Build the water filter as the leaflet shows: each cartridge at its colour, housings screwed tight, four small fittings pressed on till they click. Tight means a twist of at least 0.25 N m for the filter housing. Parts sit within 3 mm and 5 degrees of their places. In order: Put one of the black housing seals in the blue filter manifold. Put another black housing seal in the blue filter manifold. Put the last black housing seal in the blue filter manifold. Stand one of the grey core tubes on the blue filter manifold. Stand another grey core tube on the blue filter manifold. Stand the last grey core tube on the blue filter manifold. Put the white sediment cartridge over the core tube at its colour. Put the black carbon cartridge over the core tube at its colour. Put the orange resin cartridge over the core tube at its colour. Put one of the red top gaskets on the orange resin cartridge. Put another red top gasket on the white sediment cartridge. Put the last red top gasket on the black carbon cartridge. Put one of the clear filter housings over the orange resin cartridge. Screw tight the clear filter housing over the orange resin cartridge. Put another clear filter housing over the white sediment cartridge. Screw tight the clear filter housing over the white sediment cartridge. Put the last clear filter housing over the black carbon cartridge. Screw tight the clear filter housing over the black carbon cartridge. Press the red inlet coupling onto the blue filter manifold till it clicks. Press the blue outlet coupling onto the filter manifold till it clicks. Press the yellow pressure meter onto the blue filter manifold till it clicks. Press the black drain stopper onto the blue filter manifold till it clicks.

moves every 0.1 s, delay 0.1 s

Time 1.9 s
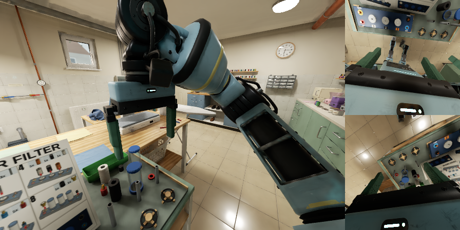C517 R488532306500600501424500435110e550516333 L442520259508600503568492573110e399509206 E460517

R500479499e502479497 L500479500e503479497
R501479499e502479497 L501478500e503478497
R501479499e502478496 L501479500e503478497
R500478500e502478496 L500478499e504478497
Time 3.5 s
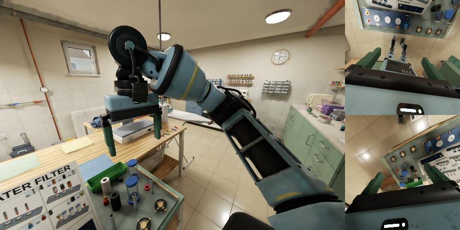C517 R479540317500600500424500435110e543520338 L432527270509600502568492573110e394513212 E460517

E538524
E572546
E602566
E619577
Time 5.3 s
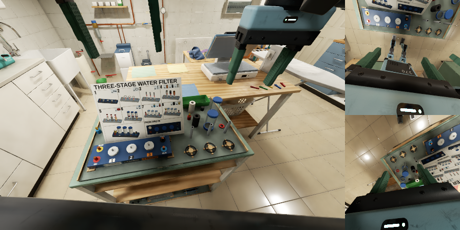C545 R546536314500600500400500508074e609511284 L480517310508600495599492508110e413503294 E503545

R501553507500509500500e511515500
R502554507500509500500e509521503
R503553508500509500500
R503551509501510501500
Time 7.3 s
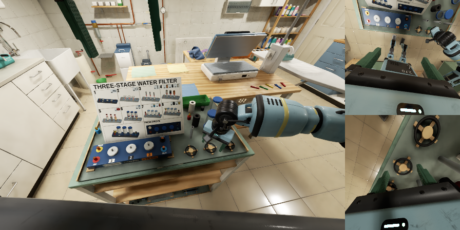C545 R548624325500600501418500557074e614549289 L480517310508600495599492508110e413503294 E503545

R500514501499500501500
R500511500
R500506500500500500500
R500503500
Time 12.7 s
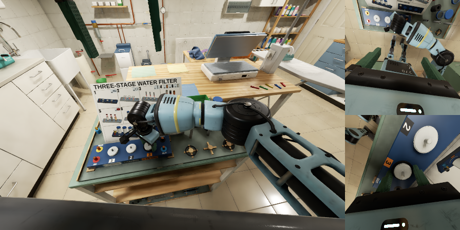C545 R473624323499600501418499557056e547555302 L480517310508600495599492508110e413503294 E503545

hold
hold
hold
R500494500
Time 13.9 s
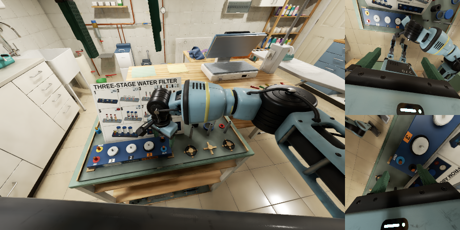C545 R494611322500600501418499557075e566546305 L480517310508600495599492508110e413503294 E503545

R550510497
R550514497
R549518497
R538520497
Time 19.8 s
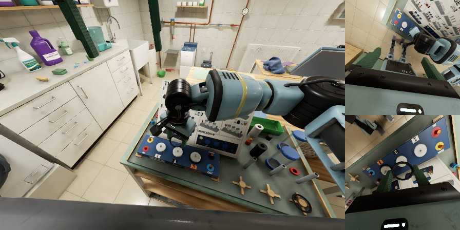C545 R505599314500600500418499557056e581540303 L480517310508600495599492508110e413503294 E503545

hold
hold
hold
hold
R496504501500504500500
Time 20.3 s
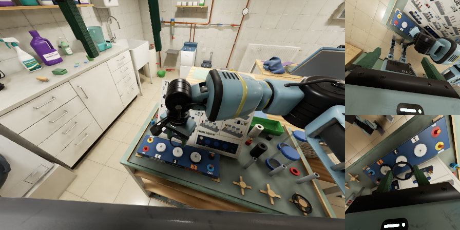C545 R505599315500600500418500557056e582540303 L480517310508600495599492508110e413503294 E503545

R491509503500509500500
R485514505500514500500
R482517506500517500500
R480518507500519500500
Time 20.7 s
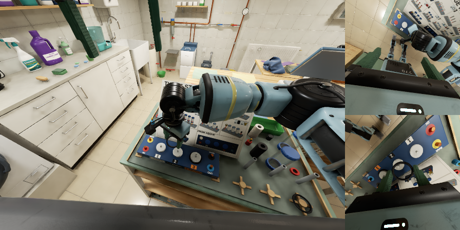C545 R501603316500600500427500569056e578542304 L480517310508600495599492508110e413503294 E503545

R480517508500519500500
R480517508500519500500
R481517507501519500500
R484515507501516500500
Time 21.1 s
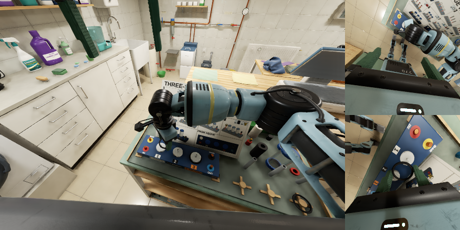C545 R492611319500600500450500586056e568547305 L480517310508600495599492508110e413503294 E503545

R487514505500513500500
R493516503
R497517501
R500512500
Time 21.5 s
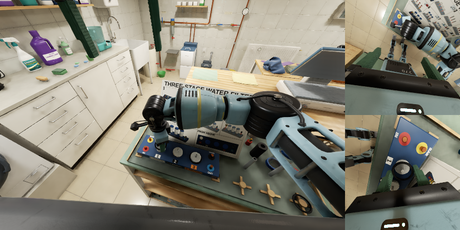C545 R488618321501600500464500593056e562551304 L480517310508600495599492508110e413503294 E503545

R501505499
R501501499500501501500
hold
R500500500500500500500
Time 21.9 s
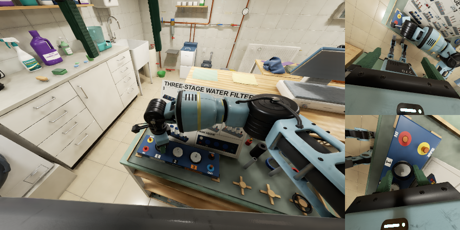C545 R488620321500600500464500593056e562553304 L480517310508600495599492508110e413503294 E503545

hold
hold
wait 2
R499502499
R498504499
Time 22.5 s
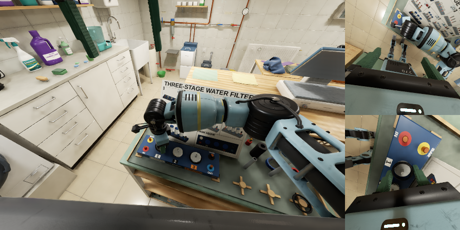C545 R488620321500600500464500593056e562553304 L480517310508600495599492508110e413503294 E503545

R499505499
R500505500
R500506500
R500506500
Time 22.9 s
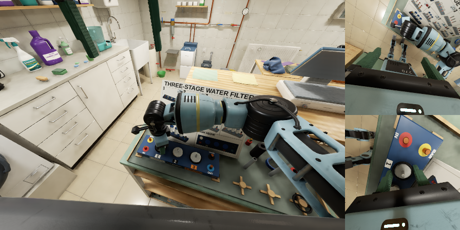C545 R487622320500600500464500593056e562554304 L480517310508600495599492508110e413503294 E503545

R500505500
R500504500
hold
hold
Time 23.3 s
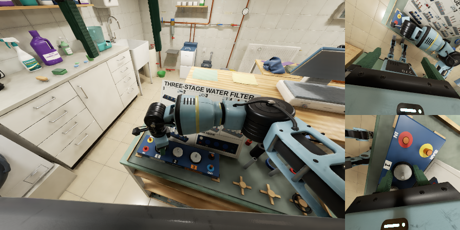C545 R487624321500600500464500593056e561555304 L480517310508600495599492508110e413503294 E503545

R500501500500500500514
R500501500500500500512
hold
hold
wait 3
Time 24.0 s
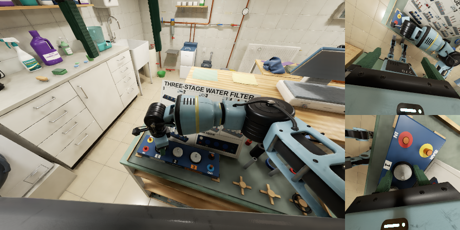C545 R487624321500600500464500593068e561555304 L480517310508600495599492508110e413503294 E503545

hold
R500494501
R500482501
R508472499500500500507
R522469496500499500500
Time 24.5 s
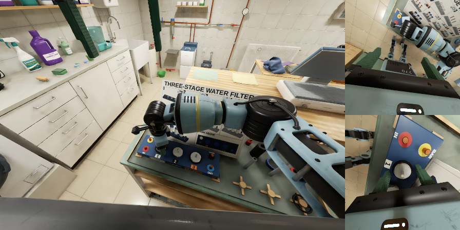C545 R488619321500600500464500593070e563551304 L480517310508600495599492508110e413503293 E503545

R536474493
R547483490500499500500
R552490488
R554494487499498500500e554492487
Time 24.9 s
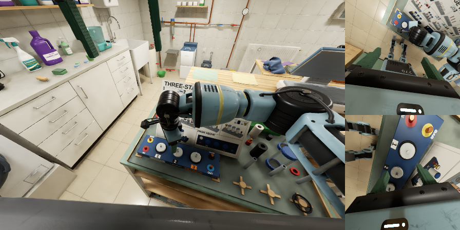C545 R501610318500600501463499593075e577547304 L480517310508600495599492508110e413503294 E503545

R554496486
R553497485500499499500
R553497486500499499500
R554497489
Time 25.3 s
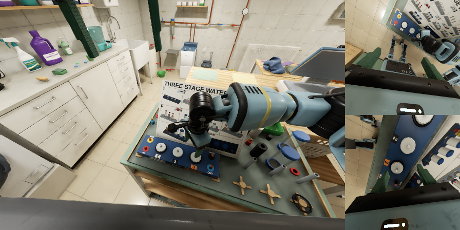C545 R524608312500600501461499592075e600544297 L480517310508600495599492508110e413503294 E503545

R554497489499498500500
R554496487e545495464
R553496484e542494460
R552497481500499499500
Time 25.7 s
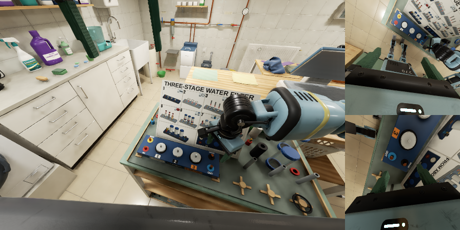C545 R547606307500600501459499591075e621543283 L480517310508600495599492508110e413503294 E503545

R552497478500498499500
R552499475
R550498473499499500500
R548496473
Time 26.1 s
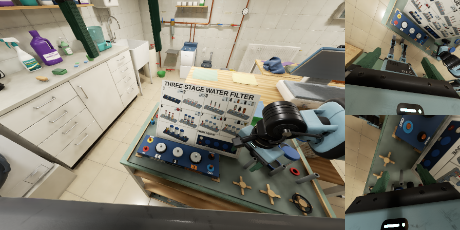C545 R570605298500600501457499590075e638543262 L480517310508600495599492508110e413503294 E503545

R547495473500499499500
R547495472500498499500
R547495471
R547496470
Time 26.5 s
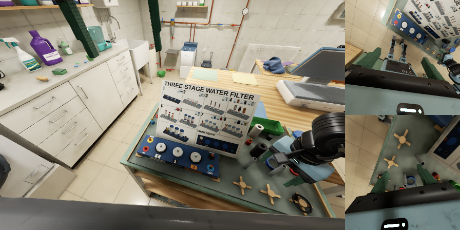C545 R591603287500600501455499589075e647544234 L480517310508600495599492508110e413503294 E503545

R546502470500499500500e497507436
R544512472500498500500e492508442
R538526477e491506455
R529540483499499499500e494501472
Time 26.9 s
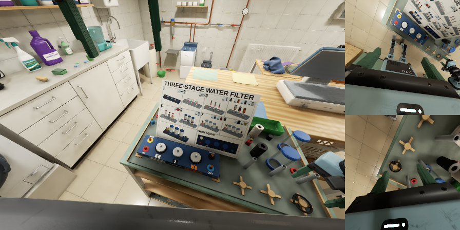C545 R613605273500600501453499588075e646547202 L480516310508600495599492508110e413502294 E503545

R518542490e497500491
R507535496500499499500
R501521500
R499510500
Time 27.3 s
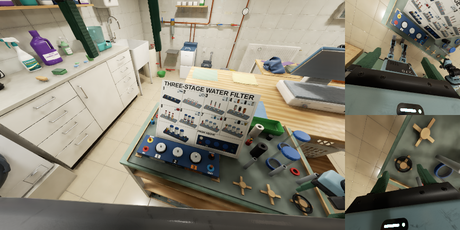C545 R619620269500600500452500588075e645547199 L480517310508600495599492508110e413503293 E503545

R500503501
R500501501
hold
hold
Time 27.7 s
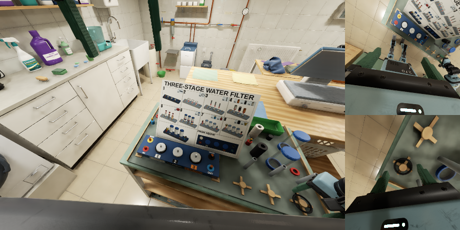C545 R619623270501600501452500588075e646547200 L480516310508600495599492508110e413503294 E503545

hold
R500508500
R500516501499500501500
R501517502
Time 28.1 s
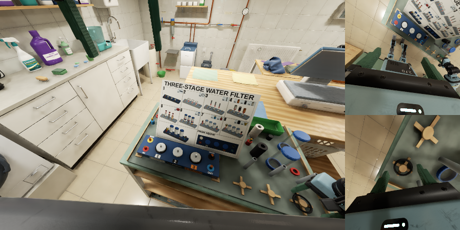C545 R619626270500600500452500588075e646547202 L480517310508600495599492508110e413503294 E503545

R500513502500500500500
R500508500
R499503500
R499501500
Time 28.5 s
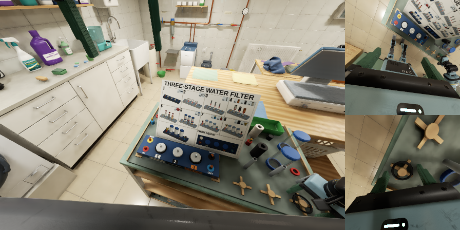C545 R619630270500600500452500588075e647547204 L480517310508600495599492508110e413503294 E503545

hold
hold
R500500500500500500472
hold
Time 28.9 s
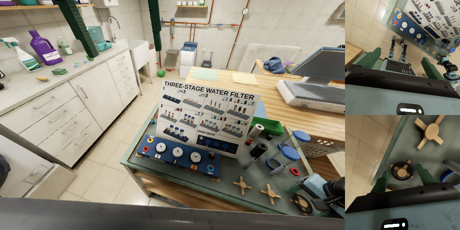C545 R619630270500600500452500588074e647547204 L480517310508600495599492508110e413503294 E503545

hold
hold
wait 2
R500488500
R497476502
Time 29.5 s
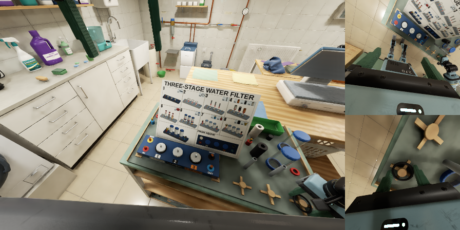C545 R619630270500600500452500588055e646547203 L480517310508600495599492508110e413503294 E503545

R485470508500499500500
R471470514
R460478519500498500500
R454487521
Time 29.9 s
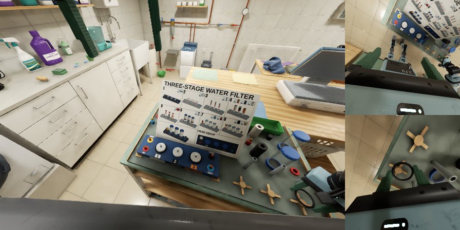C545 R612619273500600500451500587055e647546207 L480516310508600495599492508110e413503294 E503545

R452493521500498500500
R452496520
R451497520500498501500e492497564
R449497520500498501500e486494567
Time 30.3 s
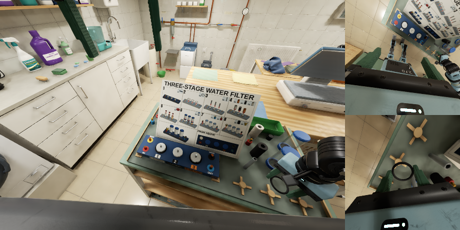C545 R592615282501600500449500586055e648547230 L480517310508600495599492508110e413503294 E503545

R450496520500498500500e481494566
R450497518e475497563
R450497520500499501500e470497559
R449498521500498501500e464497557
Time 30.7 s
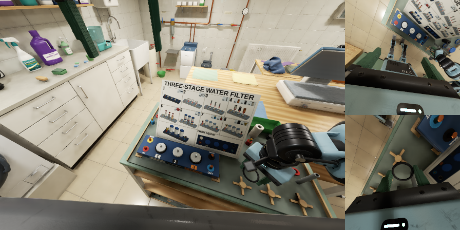C545 R571613290501600500447501585055e639545259 L480517310508600495599493508110e413503294 E503545

R449498521
R449497521501498500500
R450497519
R451497518500498501500
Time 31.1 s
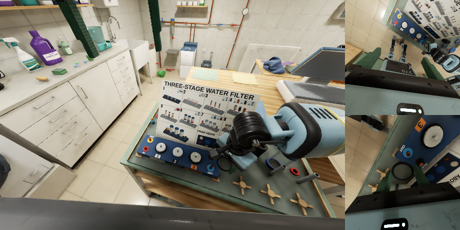C545 R549612299501600500445500583055e622544282 L480517310508600495599493508110e413503294 E503545

R450497519500498501500e454498532
R449497520
R450498522501498500500
R452502522
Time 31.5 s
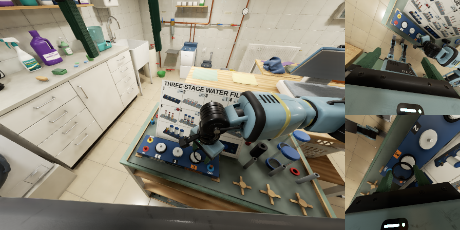C545 R524611308501600500443501582055e597544298 L480517310508600495599493508110e413503294 E503545

R460509518
R469515513500499501500
R483519507
R495518503
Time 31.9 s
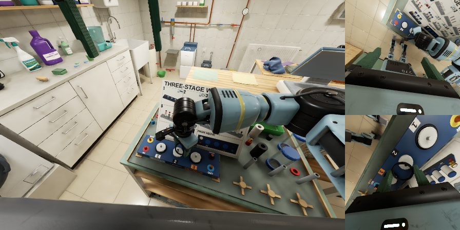C545 R509614314501600500441501581055e584547302 L480517310508600495599492508110e413503294 E503545

R501512501501500500500
R501505501
hold
hold
